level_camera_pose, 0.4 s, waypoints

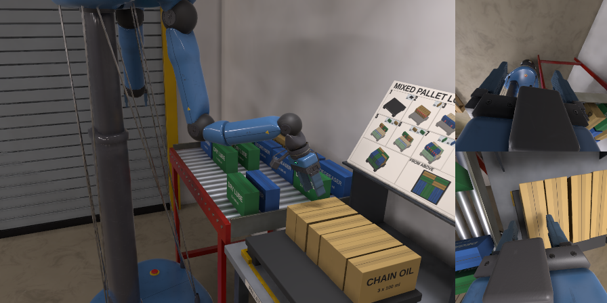R 276 532 1122, 39 92 -6, 35 -21 -91, 61. L -505 503 2143, 0 100 0, 97 0 25, 94. Base. Camera 687, 0 34 94, 100 -1 0
R569633531539592494535479409061 L374626786500600500597500525094 B500500500

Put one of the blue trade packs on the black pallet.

R567625533539592492530479407067
